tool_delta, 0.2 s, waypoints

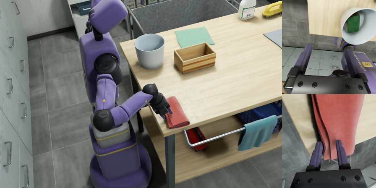R 34 941 818, 36 93 12, 88 -38 29, 28. L -62 669 1386, 0 100 0, 31 0 -95, 68. Camera 979, -6 70 71, 100 9 0

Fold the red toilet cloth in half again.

R503514478500500501503 L500500500500500500500
